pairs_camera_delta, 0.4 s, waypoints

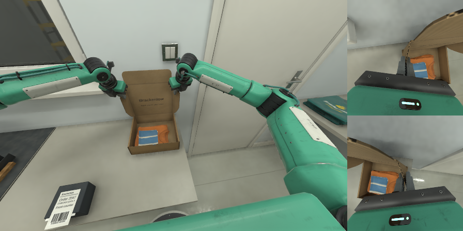R 15 -135 668, -20 35 92, 90 -32 31, 7. L -277 -103 634, 5 33 94, 99 11 -9, 2. Base. Camera 646, 0 -73 -69

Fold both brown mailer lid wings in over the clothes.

R: position x=-11 y=+3 z=-3 rotation rx=-0.2 ry=+9.1 rz=+9.1 grip=-6 | L: position x=+12 y=+0 z=+0 rotation rx=+0.4 ry=-8.8 rz=-8.8 grip=-2
